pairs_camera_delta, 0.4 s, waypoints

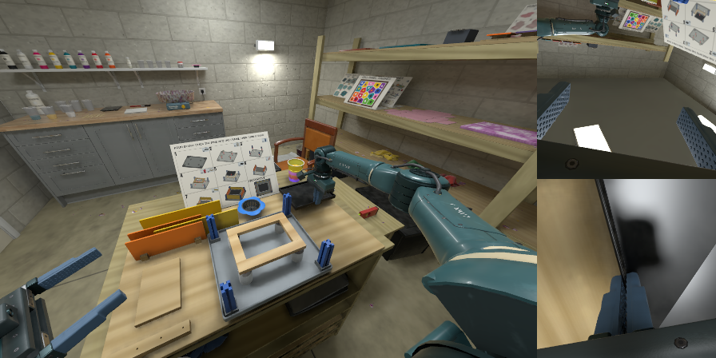R 202 90 746, 1 84 54, -40 -49 77, 3. L -275 159 294, 61 -49 63, -79 -33 51, 110. Base. Head -23 33. Camera 535, 0 -84 -54

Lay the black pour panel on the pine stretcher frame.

R: position x=+0 y=-59 z=-39 rotation rx=+0.5 ry=+0.0 rz=+0.0 grip=-3 | L: position x=+0 y=+0 z=+0 | base forward=+0 left=+0 turn_left=+0.0
